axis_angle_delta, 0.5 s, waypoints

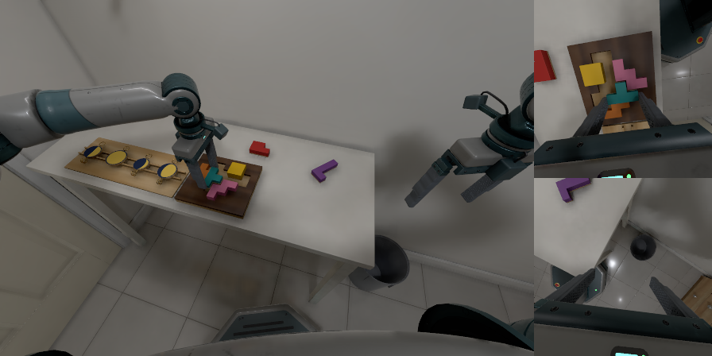R 358 -429 148, 0 0 -100, 0 -100 0, 128. L 555 127 59, 0 0 -100, -93 38 0, 70. Camera 129 -9 568, 61 -6 -79, -10 -100 0

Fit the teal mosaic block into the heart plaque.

right position: 0.0 0.0 0.0; rotation: -0.68 -0.73 -0.02 0.1
left position: -0.1 -0.2 -1.1; gripper: 5.9
